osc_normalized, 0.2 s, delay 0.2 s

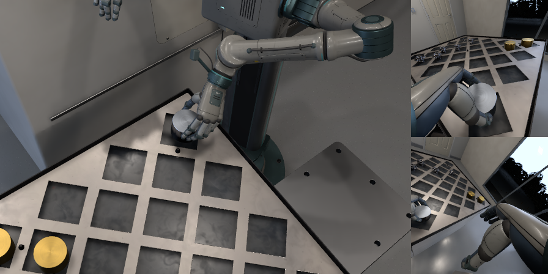R 482 -138 339, 0 0 -100, 100 9 0, 93, tips 15 -10 122, 21 103 119, 4 105 123, -13 105 119, -28 101 98. L 538 74 74, 27 -49 -83, -81 -58 8, 68, tips 11 -5 123, 20 -88 123, 3 -89 123, -13 -84 120, -28 -83 106. Camera 1249 495 1195, -51 -26 -82, -51 86 5

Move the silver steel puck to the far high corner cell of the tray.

[0.000, 0.000, 0.000, 0.000, 0.000, 0.000, -1.00, 0.000, 0.000, 0.000, 0.000, 0.000, 0.000, 0.000, 0.000, 0.000, 0.000, 0.000, 0.000, 0.000, 0.000, 0.000, -0.001, -0.005, -0.034, 0.000, 0.000, 0.000, -0.15, 0.000, 0.000, 0.000, 0.000, 0.000, 0.000, 0.000, 0.000, 0.000, 0.000, 0.000, 0.000, 0.000, 0.000, 0.000]
